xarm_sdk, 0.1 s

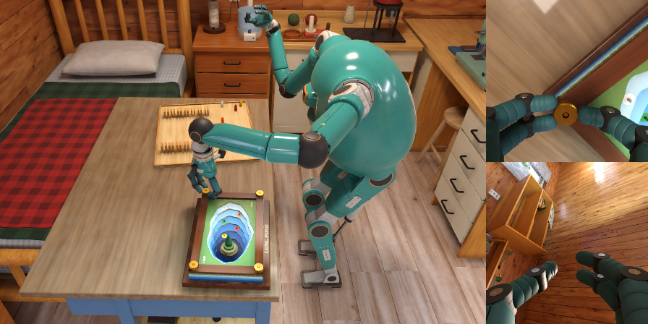R 380 -382 1189, 40 73 56, -88 12 47, 20, tips 0 -20 145, 12 18 147, -12 18 147. L 512 436 903, 0 -1 -100, -71 71 0, 20, tips 0 19 130, 12 -18 131, -12 -17 131. Base. Camera 375 1360 1765, 2 -78 -62, -100 -3 0
right.set_servo_cartesian([380.5, -381.9, 1188.7, 40.1, 43.4, 112.2])
right.set_gripper_position(138)
right.move_thumb(0.0, -19.5, 145.0)
right.move_index(11.5, 18.1, 146.6)
right.move_middle(-11.5, 17.9, 146.6)
left.set_servo_cartesian([511.8, 435.9, 903.4, -179.9, -0.4, -135.0])
left.set_gripper_position(133)
left.move_thumb(0.0, 19.4, 129.5)
left.move_index(11.5, -17.7, 130.8)
left.move_middle(-11.5, -17.4, 131.1)
base.move(0.0, 0.0, 0.0)

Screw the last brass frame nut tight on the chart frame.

right.set_servo_cartesian([380.6, -381.9, 1188.7, 40.1, 43.4, 112.2])
right.set_gripper_position(140)
right.move_index(11.5, 18.2, 146.5)
right.move_middle(-11.5, 18.4, 146.5)
left.set_servo_cartesian([511.8, 434.9, 903.3, -179.9, -0.4, -129.0])
left.set_gripper_position(117)
left.move_thumb(0.0, 21.4, 129.5)
left.move_index(11.5, -12.7, 130.8)
left.move_middle(-11.5, -16.4, 131.1)
